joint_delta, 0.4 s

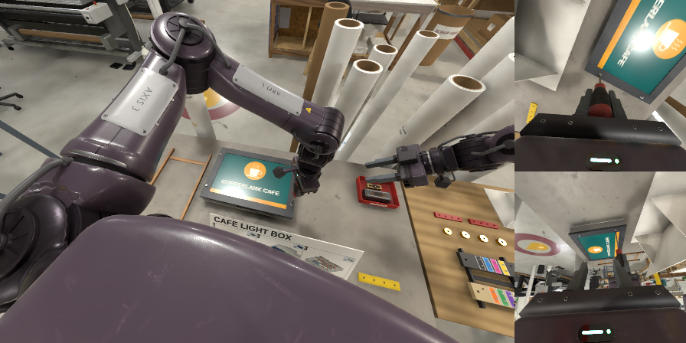R joints 87 58 -92 88 -63 39 33, 518 -186 1175, -6 71 -71, -100 -8 1, 47. L joints 103 11 -115 100 -66 8 121, 425 0 1089, 1 0 -100, 84 54 0, 29. Torso joints 927. Base. Head 23 57. Camera 122 25 1624, 49 21 -84, 39 -92 0

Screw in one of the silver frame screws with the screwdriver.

R501500500500499500500500 L556466435507569544069471 T499 B500500500
